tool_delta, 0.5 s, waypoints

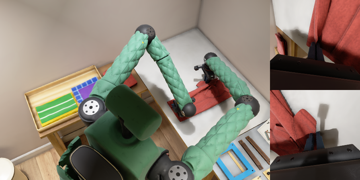R 438 1604 1194, 2 100 -7, -25 7 97, 10. L 197 1596 990, -31 73 61, 34 68 -65, 3. Base. Camera 1620, -3 82 57, 100 4 0

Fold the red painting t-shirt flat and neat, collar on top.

R500496502500500500497 L500500500500500500498 B500500500
